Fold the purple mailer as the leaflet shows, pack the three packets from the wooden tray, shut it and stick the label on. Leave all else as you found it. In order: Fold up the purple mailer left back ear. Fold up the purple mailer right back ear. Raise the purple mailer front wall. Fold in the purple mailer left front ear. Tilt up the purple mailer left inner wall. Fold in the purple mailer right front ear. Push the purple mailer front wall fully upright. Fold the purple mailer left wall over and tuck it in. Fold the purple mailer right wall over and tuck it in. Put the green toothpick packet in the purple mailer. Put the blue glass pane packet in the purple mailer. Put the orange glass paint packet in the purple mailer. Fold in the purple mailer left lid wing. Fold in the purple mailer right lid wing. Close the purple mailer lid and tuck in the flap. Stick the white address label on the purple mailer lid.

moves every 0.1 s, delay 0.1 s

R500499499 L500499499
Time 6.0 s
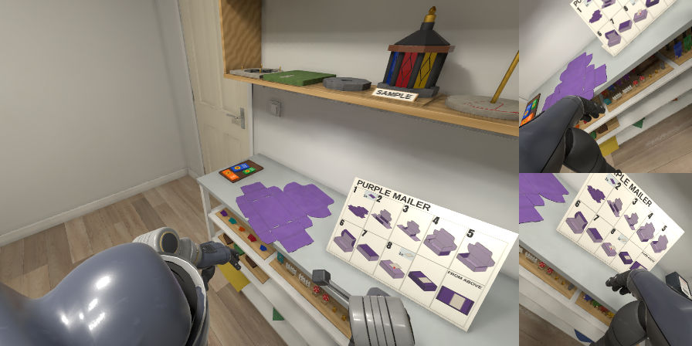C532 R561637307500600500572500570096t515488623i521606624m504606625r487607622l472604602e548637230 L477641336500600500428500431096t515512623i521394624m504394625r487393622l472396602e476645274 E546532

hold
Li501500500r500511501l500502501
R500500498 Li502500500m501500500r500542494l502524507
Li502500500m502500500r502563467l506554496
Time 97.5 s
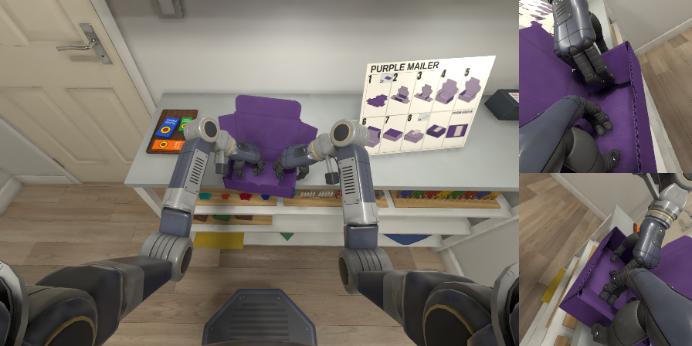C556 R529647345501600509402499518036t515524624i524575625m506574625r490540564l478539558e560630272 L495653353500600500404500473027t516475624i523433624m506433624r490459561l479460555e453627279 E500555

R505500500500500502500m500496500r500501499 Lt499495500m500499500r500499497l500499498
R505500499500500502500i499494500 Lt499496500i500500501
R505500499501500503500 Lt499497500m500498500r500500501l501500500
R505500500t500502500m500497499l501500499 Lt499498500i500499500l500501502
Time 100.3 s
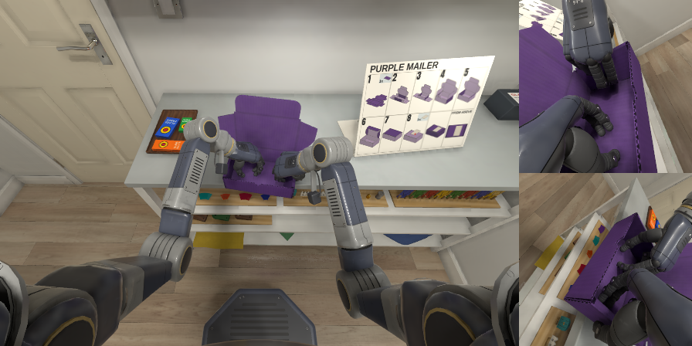C556 R529650345525592530405518524027t515528623i524570626m506569625r490541562l479540556e558633263 L495653353500600501404500473027t516476624i523434625m506433624r490458558l478459553e453627280 E500555

Rt501509498 Lr500501503l501501503
Rt502510498 Lt499499500r500501503
Rt501500501m500499501r500499504l500499504 Lt499498500l500500502
R499501501500499502500t500497501m500496501 Lt499496500i500499501m500501500
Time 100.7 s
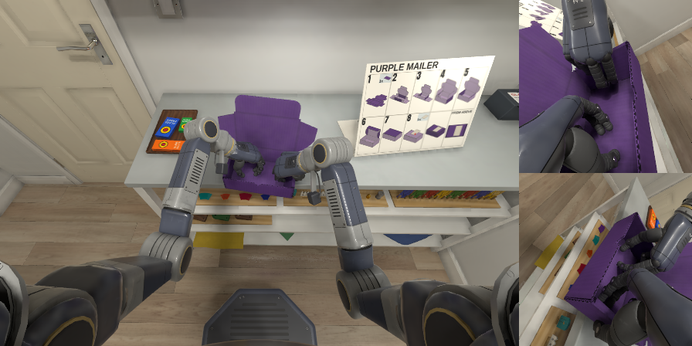C556 R529650345525592530405518525026t515529623i524570626m506569625r490541562l479540556e558633263 L495653353499600501404499473028t516476624i523433624m506432624r490459562l479460556e453627280 E500555

R501500500500498504500t500496501 Lt499493499i500500501m500502500r500500499l500500499
R503500500501498505500 Lt499492499i500501500r500500497l500500498
R503500500501498506500t501509498i499495499m500496498r500500499 Lt499493499
R504499500501498506500t501508498i499496499l500500499 Lt499495500i500499500r500499497l500499498
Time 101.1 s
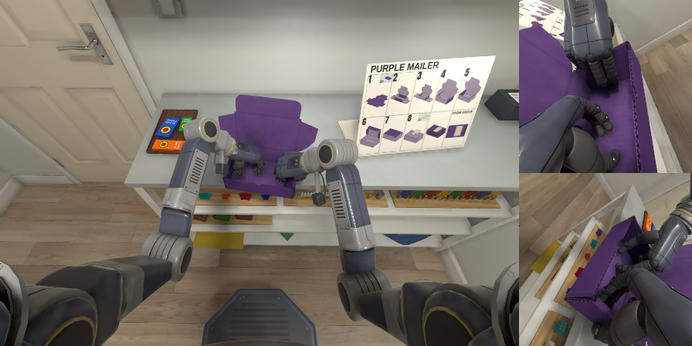C556 R529650345519593531403512522028t515525624i524569626m506567626r491540566l479539559e559634262 L496653353500600501404500473027t516475624i523433625m506433624r490459561l479460555e453627280 E500555

R505499500501498505500t500508499i500496499r500501498l500500498 Lt499496500m500499500
R504498500501498505500i500496499m500496499 Lt499497500r500499500
R504498499501498505500t500505499i500495499r499501498l500500498 Lt499498500m500498500r500500502l501501501
R504499499501498505500t500506498i499494499m499494498r499500498 Lt499497500l501501502
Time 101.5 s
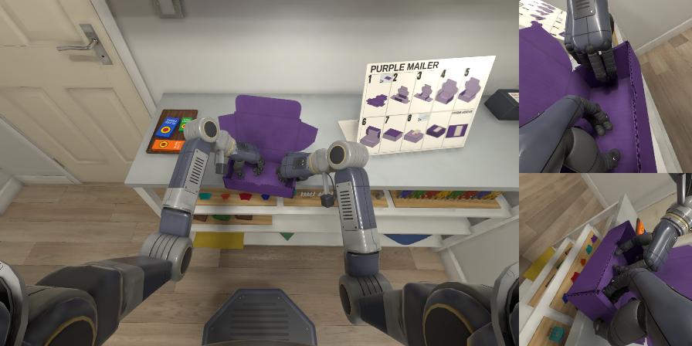C556 R530649345510594533402504519020t515532624i524567625m507565625r491541564l478539558e559634260 L495653353499600500404500473027t516475624i523433624m506433624r490458559l478459553e453627279 E500555

R504499500500498505500t500507498i499493498m499492497l501501498 Lt499496500m500500501
R504498500500498506500i499492498r500500498 Lt499493500i500501501m500502500r499500500l500499500
R505498500501499506500t501507498i499491498m500491497 Lt499492499i500502500r499499498l500499498
R504498500501499504500t501508498i499491498m500490497l500500499 Lt499493499i500501500
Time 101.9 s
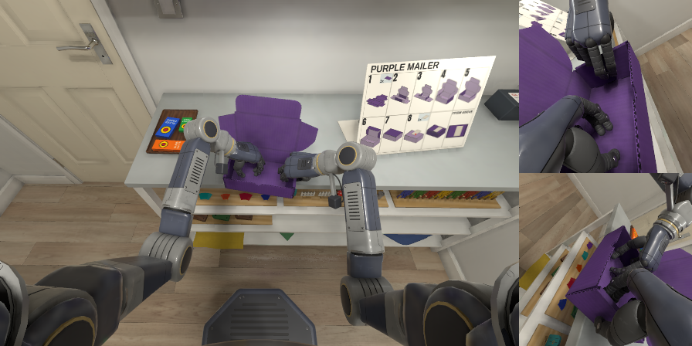C556 R531649344501594534401495516017t515534623i523567625m506565625r490541561l479540556e559634259 L496653353500600501404500473027t517475624i524433625m506433625r490459561l479460555e453627279 E500555

R504498500500499502500t500509497i499490497m500490496 Lt499495499m500499500r500499497l500500498
R503499500500500501500t500510497i499489497m499489495r500501499 Lt499497500i500500501r500500499
R503499500t500511497i499488497m499488495l500500499 Lt499498500r500501501l500500501
Rt501512496r500501499 Lr500501502l501501502
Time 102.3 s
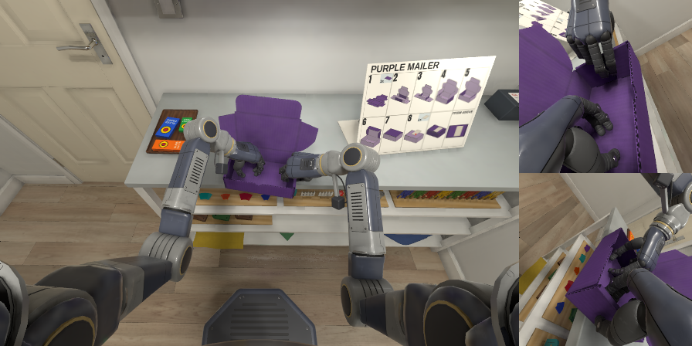C556 R531649344498594535401492515015t515535623i524565625m506564625r490541560l478540555e560635258 L496653353500600501404500473027t517475624i524433625m506432625r490458558l478459553e453627279 E500555

Rt501513496m500488495r500500499 L500516497i500498500m500499500r500501503l501501503
Rt501514495i498488496r500500499 Lt498498500
Rt501514495m500488494r500500499l501501499 Lr500500502l500500502
Rt501515494i498488496m499487494 Lt499496500i500500501m500501500
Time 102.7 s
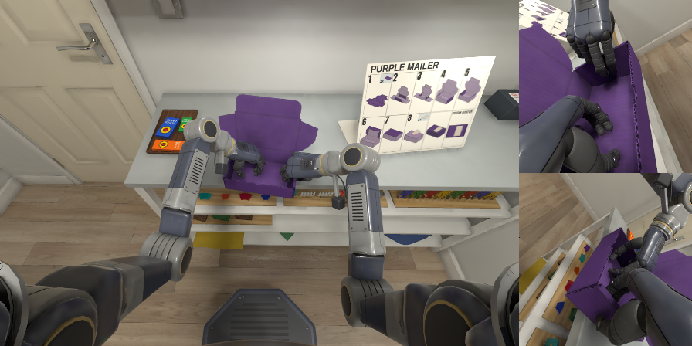C556 R531649344498594535401492515012t516536623i523564625m507563625r490542559l478540554e560635258 L496653353500600500404500473028t517476623i524433624m506432624r490459561l479460556e453627279 E500555

Rt501517494i498487496m499486494r500501499 Lt499492499i500501500m500502499r500500499l500500499
Rt501518493i499487496m499486494l500500499 Lt499490499i499502500m500503499r500500497l501499498
Rt501519493i499488496r500500499
Rt502519492i499490497m499488495r500500499 Lt499491499m500501500r500499497l500499498
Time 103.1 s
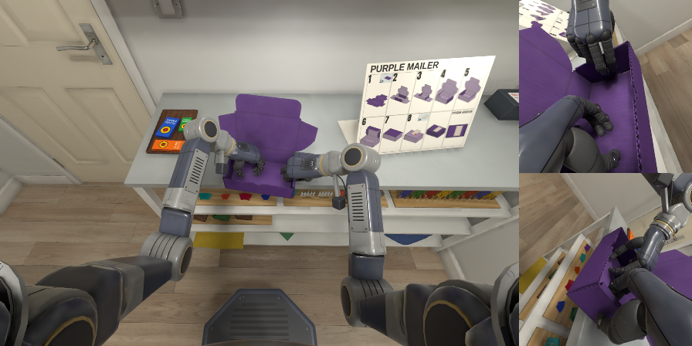C556 R532649344498594535401492515004t515539622i523558624m506558624r490542558l479541553e559635258 L496653353500600500404500473027t517476624i524433624m506434624r490459560l479460555e453627279 E500555

Rt502521491i498489496m499487494r500500499 Lt499493499i500501500m500499501r500499497l500500498
R500500501496500501500t501518493i498490497m499488495r500501498l500501499 Lt499495499i500500501r500499498l500499498
R499502502493500502500t501515494i499492497m499490495 Lt499496500i500499501m500498501r500499500l501500500
R499503502492500502500t501513495i499494498m499491496 Lt499497500r500500502l500500501
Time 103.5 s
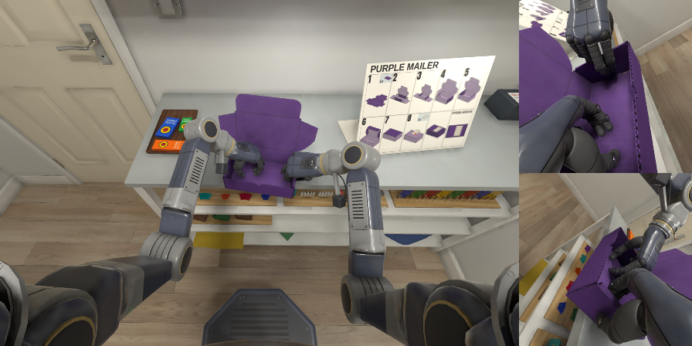C556 R532649344497595532402492515004t515539623i523558624m506558624r490543557l478541552e560634259 L496653353500600501404500473027t516476624i523434625m506434624r490458557l478459552e453627280 E500555

R500506502492500501500t500512496m499492497l500500499 Lt499497500m500498500r500501503l500501503
R500508502493500501500t500511496i499495498m500493497 Lt499498500i500497500r500501503
R500510501495500500500t501510497i500496499m500494498 Lr500501503l501501503
R500511501495500500500t501509497
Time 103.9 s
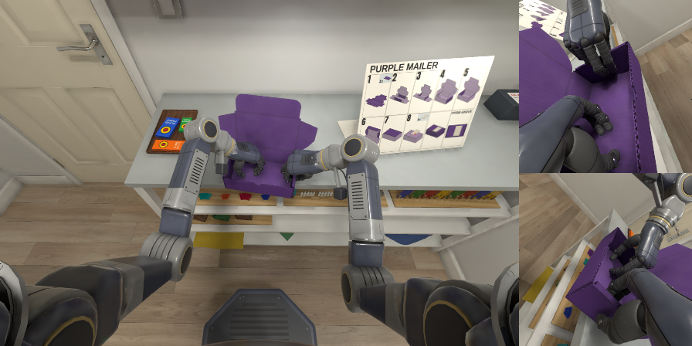C555 R531649345495597523402491516004t514538623i523558624m506557624r490543556l478542551e560633264 L495653353500600501404500473028t516476623i523433624m506432625r490459561l478460555e453627280 E500555

R500511501 Lt499494500i500500501m500502500
R500511501497500500500 Lt500490499i500502500m500504499r500499498l500499498
Rt501509497m499495498 Lt500488498i500503500m500505499r500500497l500500498
Rt502510497i499497499 Lt500490499m500502500r500500497l500500498
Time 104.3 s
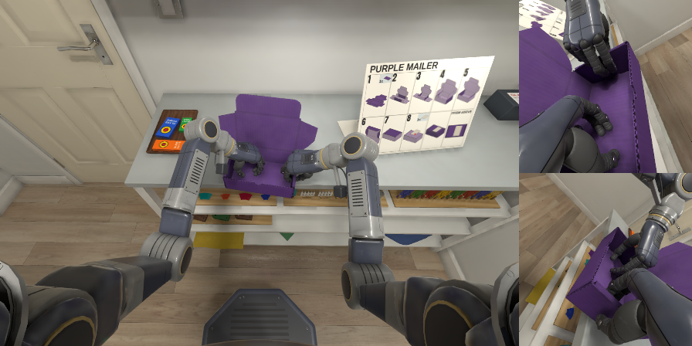C555 R531650345494598521402491516005t514538623i523557624m506557624r490543556l478542551e561633266 L495653353500600501404500473026t516475624i523433625m506434624r490459561l479460555e453627280 E500555

Lt500493499i500501500m500499500r500499497l500499498
Rt502508498i500498499m500497499 Lt499496500i501500500m500497501l500499498
Rt500503500i500499500m500499500 Lt499498500m500497501r500499500l500500499
R500512501t500499500i500501500m500501500 Li500499501r500501502l501501501
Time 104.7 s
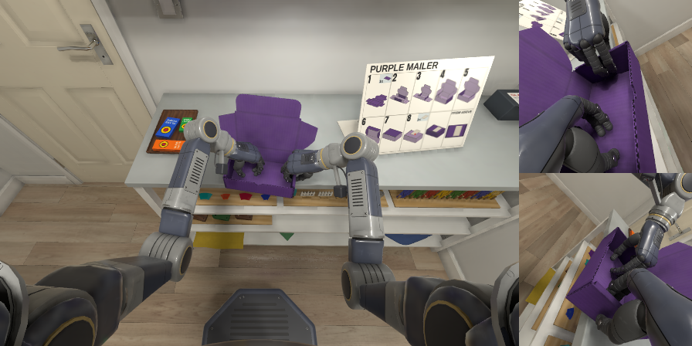C555 R531650345494598521402491516005t514537623i523558624m506557624r490543555l478542551e561633266 L495653353500600501404500473026t516475624i523433624m506433624r490458558l478459553e453627280 E500555

Rt500498500i500502500m500502500 Lt499499500m500498500r500501503l501501502
R500513501t500497499i500504500m500503500 Lr500501503l500501503
Rt500497500i500505500m500504500 Lt499500500r500501503l500500503
Rt500492501i500507501m500508501r500498505l501498503 Li501497501
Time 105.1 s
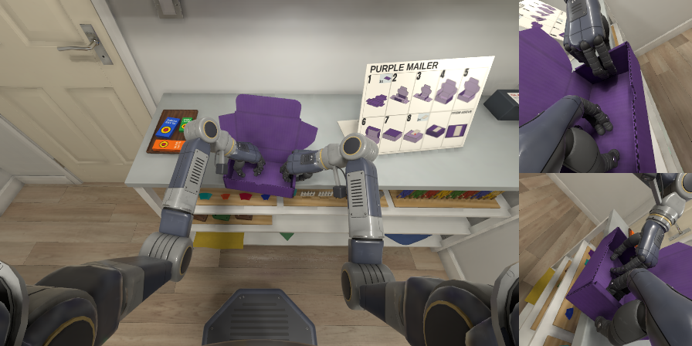C555 R531650345494598521402491516012t514534623i523561624m506560624r490543554l478542550e561633266 L496653353500600501404500473028t516475624i523434625m506431625r490459561l479460555e453627280 E500555

Rt501492501i501506501r500496507l501498505 Lt500498500i501498500
Rr500498510 Lt500495500i500499500m500501500
Rm500502500r499499510l501499506 Lt500493500i500500501m500502500r499499498l500500498
Ri500501500r499499510 Lt500490499i500502500m500504499r500500497
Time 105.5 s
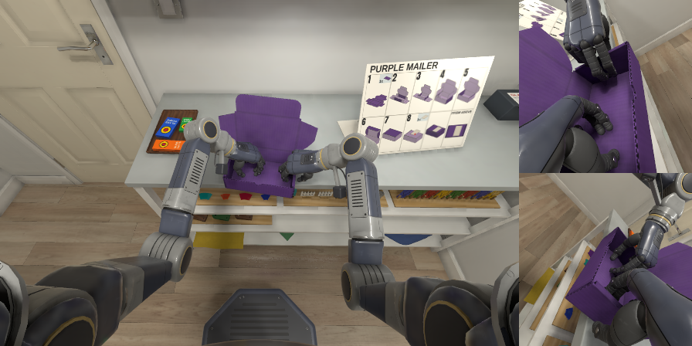C555 R531650346494597522402491516026t515526624i524567625m506567625r490540558l478540555e561633266 L496653354500600501404500473028t516475623i523433624m506431625r490460563l479460557e453627280 E500555

Rt500505500i500496500m500496500r500500510l500500504 L500514498t500491499m500503499r500500498
R499512500t500505500i500495500r500501506 L500507498t500499500i501494501m500494501r500501500l501500500
R499510500i500495500m500496500 L501497499t499516502i501481502m500480502r500500502l501501502
R499508500t500503500i500495500m500495500r500501504 L501484499t500526501i501475502m500475502r500502503l501502503
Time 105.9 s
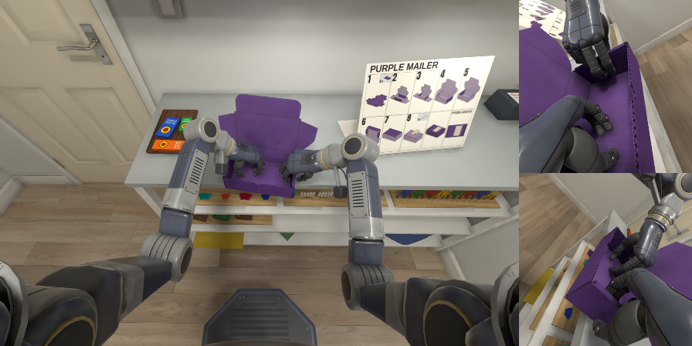C556 R531649345494597522402490516019t515530624i524564625m506564625r490540562l478539560e560633265 L495653353499600500404499473027t515474624i523432625m506430625r490460561l479460555e453627280 E500555

R500505499t500503500i500495500 L501471500t500526500i500476499m500478500r500500502
R500504499t500503500i500495500m500495500 L500466500r500500502l500500502
R500502499t500503500i500494500m501495500 L500467499r500500502
R499501499t500503500i500499500m500495500 L499473499i500499500r500500502
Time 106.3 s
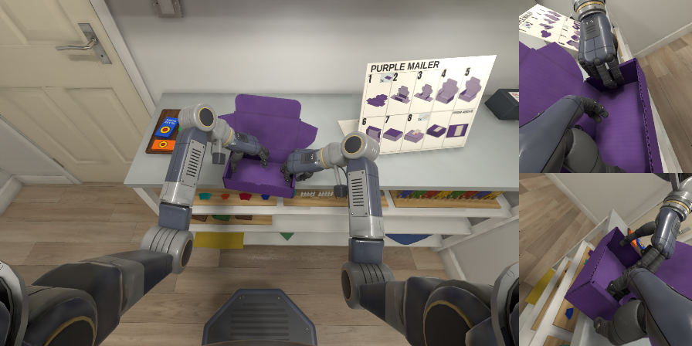C556 R531649344494598520402491517011t515533624i524559626m506559625r490540564l478539560e560633265 L495641352500600500404500474081t515502625i524405625m506405625r490460564l479462558e453625282 E500555

R499500499t500503500m500500499 L498480499500499500500l500499501
R500500501499499500500t499500500i499497499m500499499r500500501 L490488502500494500500r500499501
R500500505t500507498i499493498m500495498r500500499l501500499 L481494506500489500500l500500501
R499500508500498500500t501514495i498490497m500491497r500500497l501500497 L474496508500485500500
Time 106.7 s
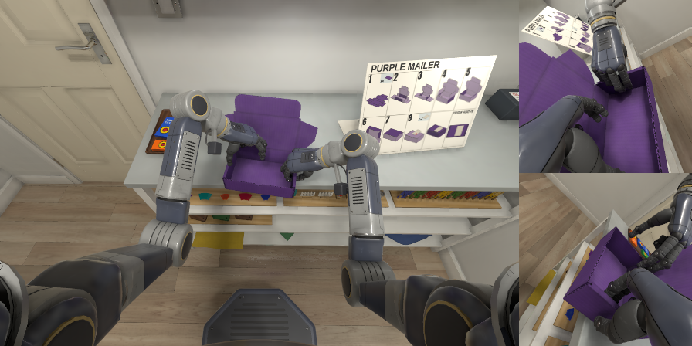C556 R531649345494598519402491516008t515534624i524557626m506558625r490540566l478539560e560632265 L492633352500600500405500468083t515503624i524404625m506404625r490460566l479461559e453623285 E500555

R498500510t502520493i498489496m499490496 L471496509500483500500e498503496
R499500512500498499500t502519493i498491497m499492496r500500497l501500497 L469496509500482500500
R499500513500497500500t502519493i498491497m499491496r500500497l501500497 L470496509500482500500
R499500514500497500500 L470495510500482500500
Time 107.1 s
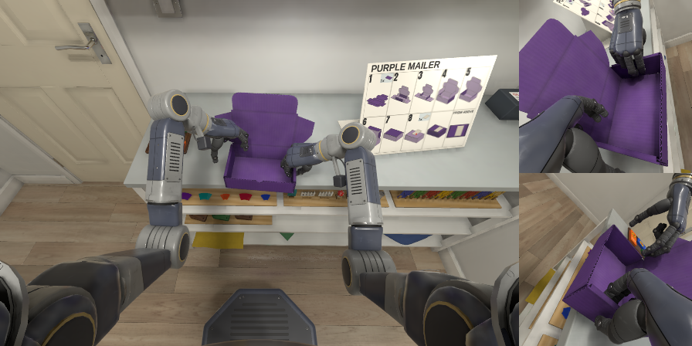C556 R531649350494598518401491513004t515536624i524554625m506555625r490540562l479539556e561630270 L480632357500600500417500444083t515503624i524404625m506404625r490460566l479461560e452624283 E500555

R499500515500497500500t503519493r500500497l500500498 L469495510500482500500
R499500516500497500500 L469496509500482501500
R499500516501497500500r500501497l500500498 L469497508500482501500
R500500516501498500500 L470498507501482500500
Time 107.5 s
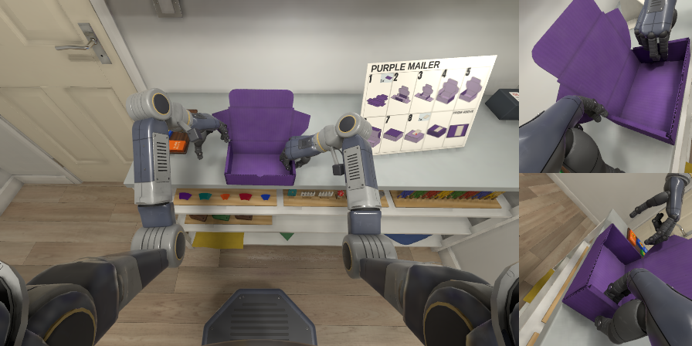C556 R530649357493598517401491508004t515535624i524554626m506555625r491540559l479539554e562627277 L466630361500600500436500424083t515503624i524404625m506404625r490460566l479461560e449624283 E500555

R500500516500498500500 L469498506501482500500
R499500515500497500500r499501499l500501499 L469499506500482500500
R499500514 L468499506500482500500
R499500513501498500500 L468499506500482501500
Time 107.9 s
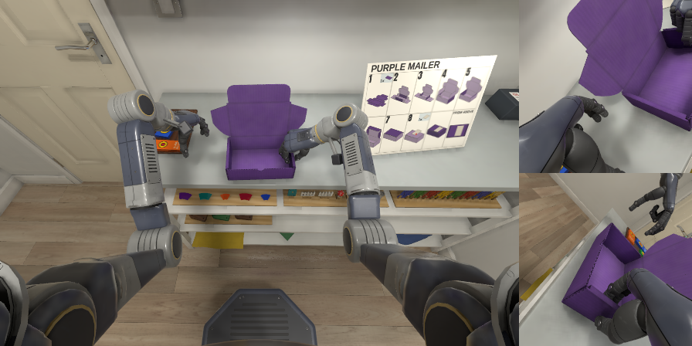C556 R530649364492598517400491504004t515535624i524554625m506556625r490541557l479540552e563622285 L452629365501600500459500409083t515503624i524404625m506404625r490460566l479461560e447625282 E500555

R499500511501498500500r500501499l500501499 L469498506500483501500
R500500509500498500500 L469499506500483500500
R500500508 L470499505500483500500
R500500506500499500500 L475499504500485501500
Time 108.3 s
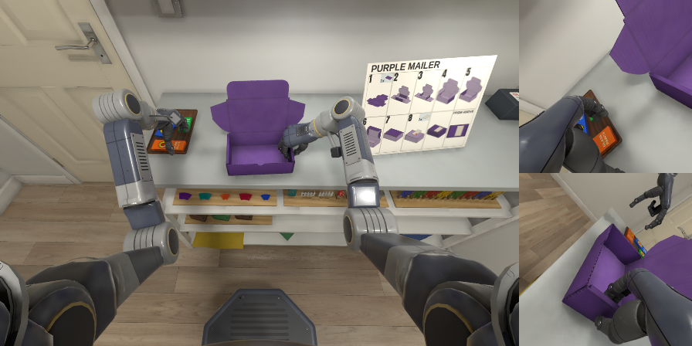C556 R530649369491598517400491501004t515535624i524554626m506555625r490542556l478541551e563618290 L438629368501600500485500401083t515503624i524404625m506404625r490460566l479461560e446624283 E500555

R500500504 L482498503500489501500
L491499501500494500500
L497500500
L500500499
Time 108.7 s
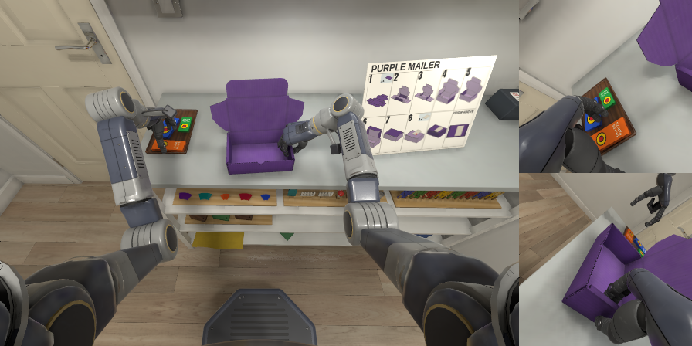C556 R530649371491598517400491500004t515535624i524554626m506556625r490542556l478541551e563616292 L432629369500600500499500400083t515503624i524404625m506404625r490460566l479461560e445623284 E500555

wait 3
L501499499
R501500498 L502499499
hold
hold
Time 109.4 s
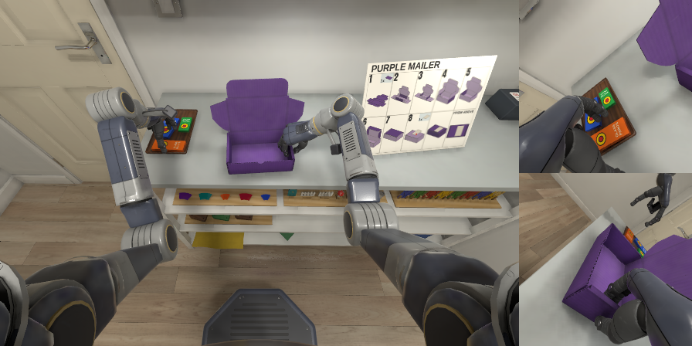C556 R530649371491598517400491500004t515536624i524554626m506556625r490542556l478541551e563616292 L432628369500600500499500400083t515503624i524404625m506404625r490460566l479461560e445623284 E500555

hold
Rt502510497i499495498m500496498
R500497499t501500500i500499500m500499500
R500484499t500498500i500502500m500501500
R501471498t500498500i500503500m500503500
R505468494500504501500t500497500i500504500m500504500
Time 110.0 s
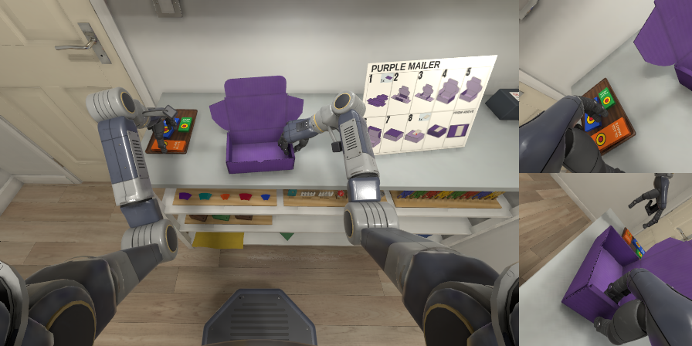C556 R530644370491598517400491500008t515533624i524556626m506557626r490542556l478541551e563616292 L432629369500600500499500400083t515503624i524404625m506404625r490460566l479461560e445623284 E500555

R510473488499509502500t500493500i500510500m500509500r500499502l500499501
R515482483498513503500t500485500i499515500m500515500r500499506l500499504
R518490480497516504500t500488500i500515500m500514500r500500505l500499503
R520494479497517504500r500499503l501499505
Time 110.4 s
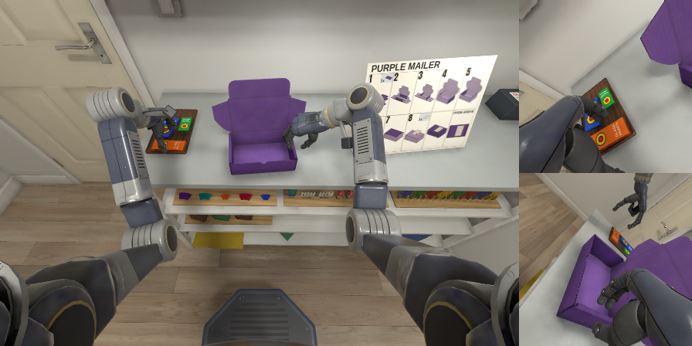C556 R535634365491598517402488516031t515523624i523568626m507570626r490541560l478540554e564618289 L432628369500600500499500400083t515503624i524404625m506404625r490460566l479461560e445623284 E500555

R519495479497517504500r500500502l501499504
R519495479497517504500r500500502l501499504
R519495479497517504500r500500502l500500502
R519495479497517504500r500500502
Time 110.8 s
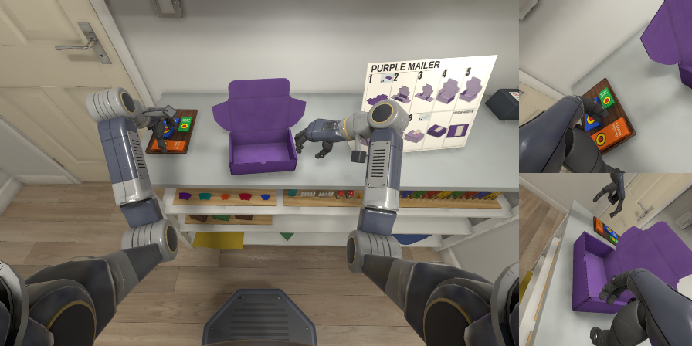C556 R543632356489598516411483541042t515518624i524575626m507575626r490541563l479539559e564626278 L432628369500600500499500400083t515503624i524404625m506404625r490460566l479461560e445623284 E500555

R519494479497517504500r500500502l500500501
R520494479497517504500r500500502
R519495479497517504500
R519495479497517504500
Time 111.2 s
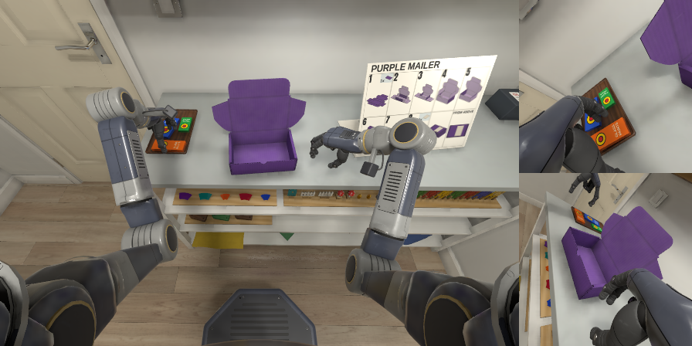C556 R552630347486598515426480564042t515518624i524575626m507575626r490541565l479539560e563631269 L432628369500600500499500400083t515503624i524404625m506404625r490460566l479461560e445623284 E500555

R519495479497517504500
R519495479497517503500
R519494479497517504500
R519494478497517504500
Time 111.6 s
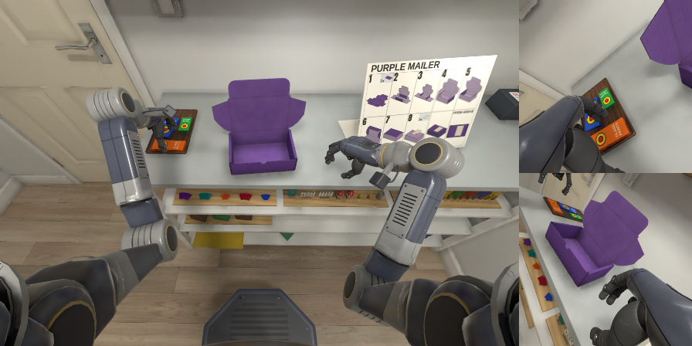C556 R560628338484598515447479582042t515518624i524575626m507575626r490541566l479539560e562634260 L432628369500600500499500400083t515503624i524404625m506404625r490460566l479461560e445623284 E500555

R519495478496517504500
R519495479497517504500
R519495479497517504500
R519495480497517503500
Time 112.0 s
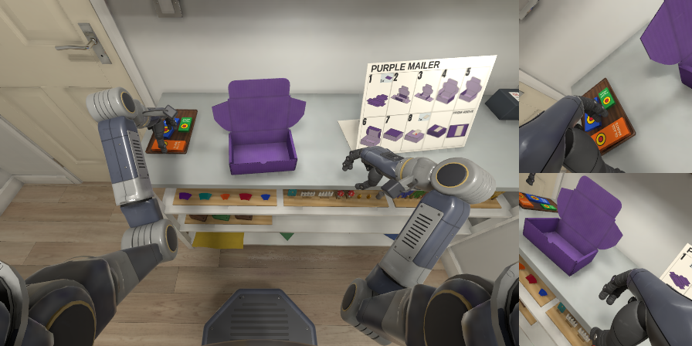C556 R569625329482597515472480594042t515518624i524575626m507575626r490541566l479539560e560635253 L432629369500600500499500400083t515503624i524404625m506404625r490460566l479461560e445623284 E500555

R516495482497515503500
R509497489498509502500
R503499495
hold
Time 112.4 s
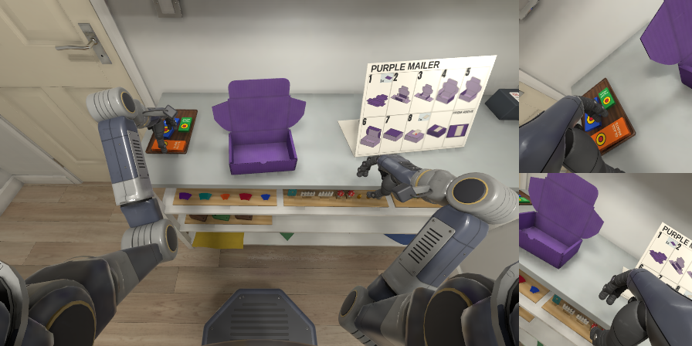C556 R574624323481597515490483598042t515518624i524575626m507575626r490541566l479539560e558636250 L432628369500600500499500400083t515503624i524404625m506404625r490460566l479461560e445623284 E500555

hold
hold
hold
B503500500
B513500500
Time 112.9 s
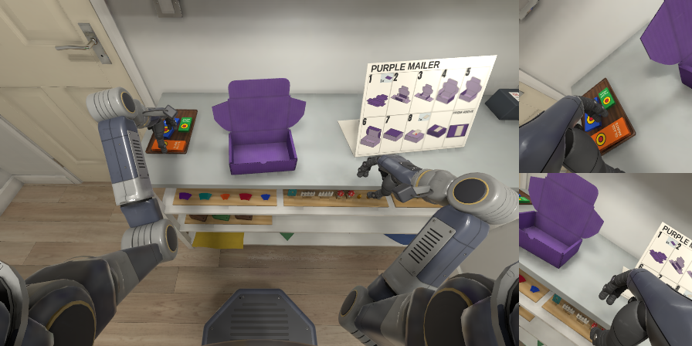C556 R574624323481597515489483598042t515518624i524575626m507575626r490541566l479539560e558636250 L432628369500600500499500400083t515503624i524404625m506404625r490460566l479461560e445623284 E500555

R500500501 B527500500
B538500500
B544500500
B545500499
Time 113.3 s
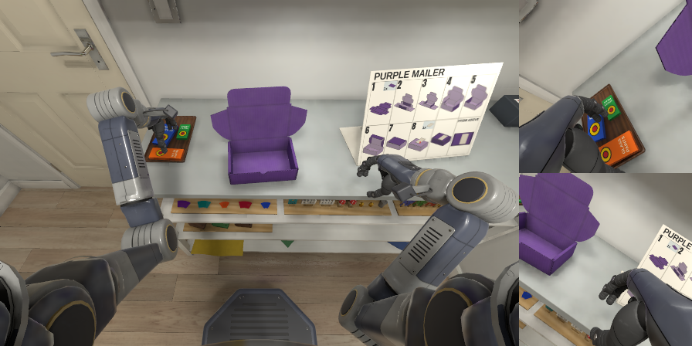C556 R574624324481597515489483598042t515518624i524575626m507575626r490541566l479539560e558636248 L432628370500600500499500400083t515503624i524404625m506404625r490460566l479461560e445623282 E500555

B540500499
B529500500
B516500500
L500497495501500500500
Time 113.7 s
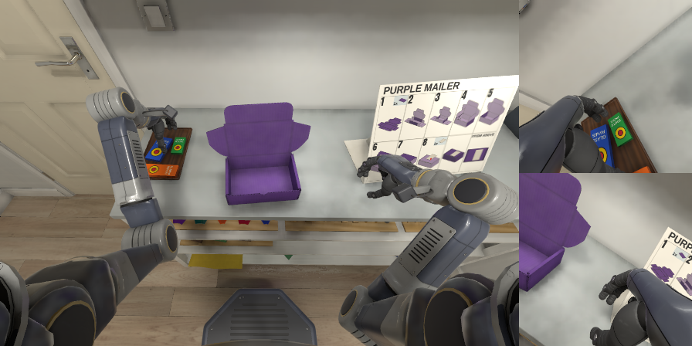C556 R574624322481597515489483598042t515518624i524575626m507575626r490541566l479539560e558636247 L432629368500600499499499400083t515503624i524404625m506404625r490460566l479461560e445623281 E500555

hold
L500499498
hold
hold
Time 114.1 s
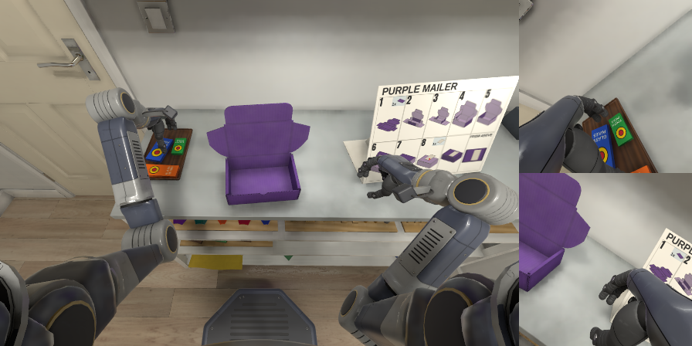C556 R574624323481597515489483598042t515518624i524575626m507575626r490541566l479539560e558636251 L432628370500600500499500400083t515503624i524404625m506404625r490460566l479461560e445623285 E500555

hold
hold
hold
hold
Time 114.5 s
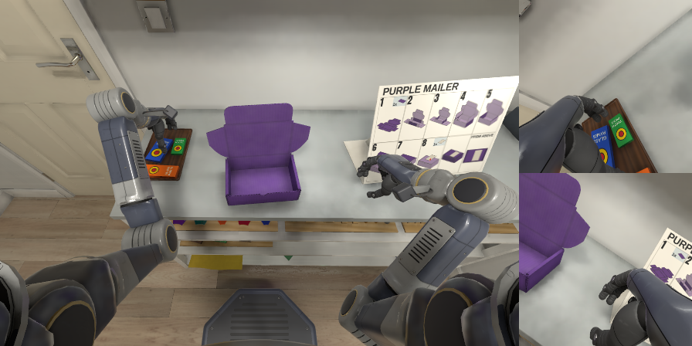C556 R574624323481597515489483598042t515518624i524575626m507575626r490541566l479539560e558636250 L432629369500600500499500400083t515503624i524404625m506404625r490460566l479461560e445623284 E500555

hold
L499507507t500501500i500499500m500498500
L497515515
L496521521m500499500
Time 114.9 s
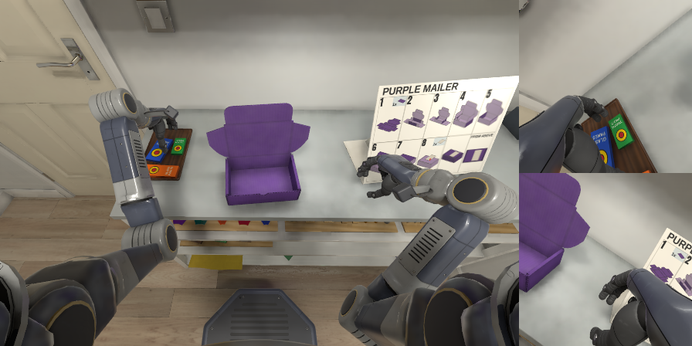C556 R574624323481597515489483598042t515518624i524575626m507575626r490541566l479539560e558636250 L432631372500600500498500400084t515503624i524404625m506403625r490460566l479461560e445623284 E500555

L495523524
L496522522
L497518517501499500500
L498509509
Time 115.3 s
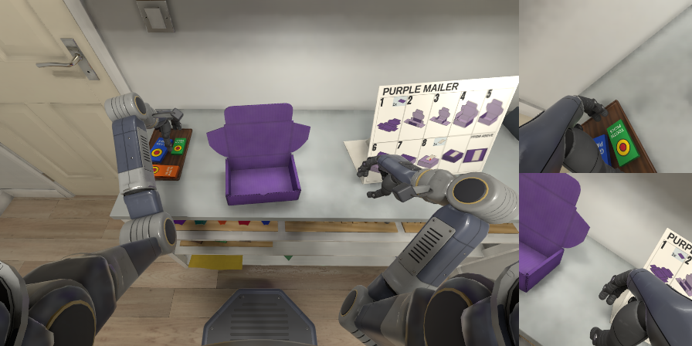C556 R574624323481597515489483598042t515518624i524575626m507575626r490541566l479539560e558636250 L430641381500600499499499400085t515504624i524403625m506403625r490460566l479461560e444621287 E500555

hold
hold
hold
hold
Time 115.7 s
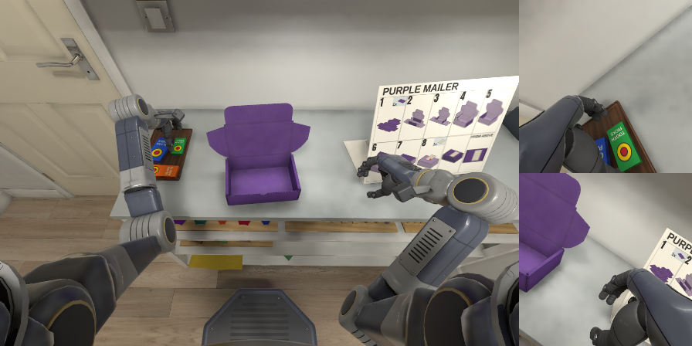C556 R574624323481597515489483598042t515518624i524575626m507575626r490541566l479539560e558636250 L430642383500600500499500400085t515504624i524403625m506403625r490460566l479461560e444620288 E500555

hold
hold
L499499499
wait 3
L500510499
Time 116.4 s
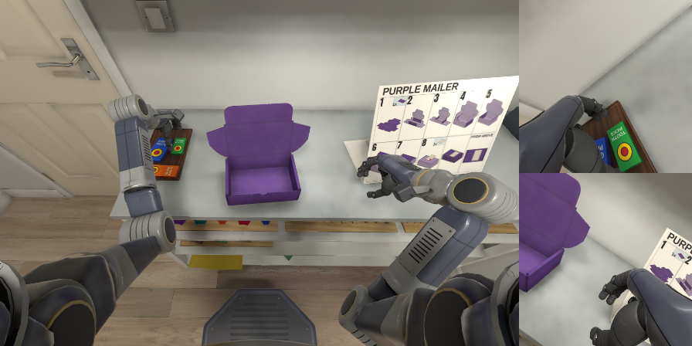C556 R574624323481597515489483598042t515518624i524575626m507575626r490541566l479539560e558636250 L429642383500600500499500400085t515504624i524403625m506403625r490460566l479461560e444620288 E500555

L500521499
L501525499
L500520500
L500512499
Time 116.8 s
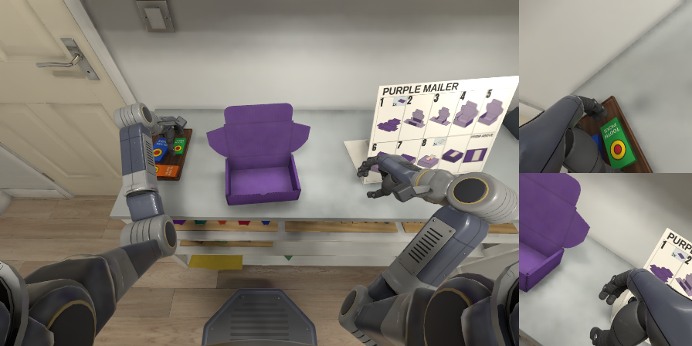C556 R574624323481597515489483598042t515518624i524575626m507575626r490541566l479539560e558636250 L429649383500600500499500400085t515504624i524403625m506403625r490460566l479461560e444622286 E500555

hold
hold
hold
Lt500496500i500504500m500504500
Lt500488500i500512500m500512500
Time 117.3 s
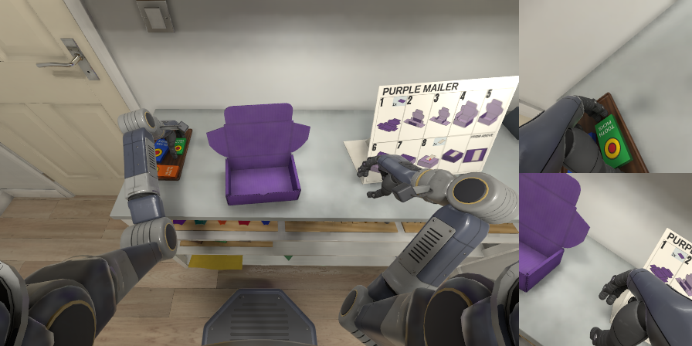C556 R574624323481597515489483598042t515518624i524575626m507575626r490541566l479539560e558636250 L429653383500600500499500400085t515504624i524403625m506403625r490460566l479461560e444623285 E500555

Lt500488500m500512500
Lt500497500i500501500m500502500
Lt501490501i499503501m500502500r500500498l500500498
Lt501481500i499507500m500505499r500500497l501500497
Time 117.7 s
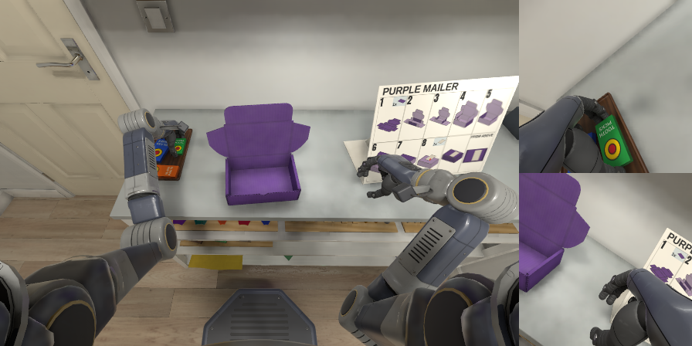C556 R574624323481597515489483598042t515518624i524575626m507575626r490541566l479539560e558636250 L429653383500600500499500400072t515497624i524410625m506410625r490460566l479461560e444623285 E500555

Lt501480499i499510500m500508499
Lt500480499i499512500m500510499r500500497l501499497
Li499513500m500511499r500500497
Ll500500498
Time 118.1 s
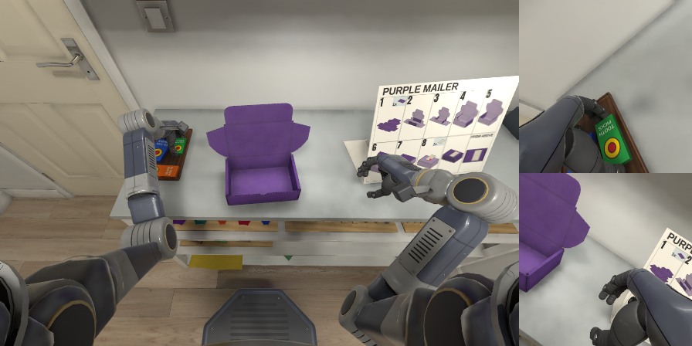C556 R574624323481597515489483598042t515518624i524575626m507575626r490541566l479539560e558636250 L429653383500600500499500400069t515494625i523410625m506410625r491460562l479460556e444623285 E500555

L500499499t501480499r500500497l500500498
L500496499
L500491499r499500497l500499498
L500482499
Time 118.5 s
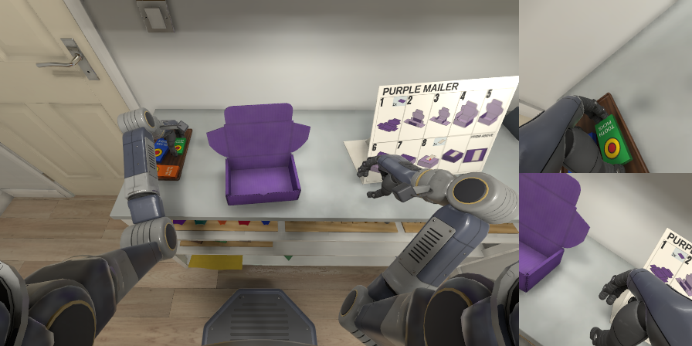C556 R574624323481597515489483598042t515518624i524575626m507575626r490541566l479539560e558636250 L429652383500600500499500400069t515495625i523411625m506410625r491460559l479460554e444623285 E500555

L500476499
L500472499r500499499l500499498
L500471499
L500481499
